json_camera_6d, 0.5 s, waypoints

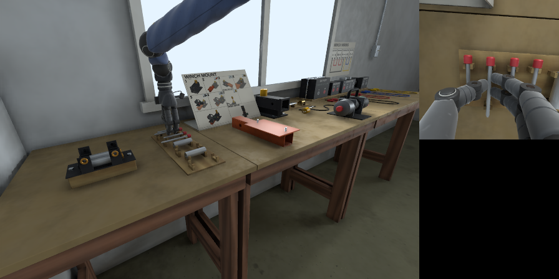R -177 -46 859, 5 92 38, 52 30 -80, 2, tips 0 -12 176, 15 12 178, -15 12 178. Camera 311, -5 -93 -37
{"arm": {"position": [-0.177, -0.046, 0.859], "rotation": [0.854, -0.233, 0.465, 0.518, 0.303, -0.800], "gripper": 0.002, "thumb": [0.000, -0.012, 0.176], "index": [0.015, 0.012, 0.178], "middle": [-0.015, 0.012, 0.178]}}

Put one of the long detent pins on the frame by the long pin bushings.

{"arm": {"position": [-0.179, -0.070, 0.848], "rotation": [0.854, -0.233, 0.465, 0.518, 0.301, -0.801], "gripper": 0.001, "thumb": [0.000, 0.009, 0.165], "index": [0.015, -0.007, 0.170], "middle": [-0.015, -0.004, 0.170]}}
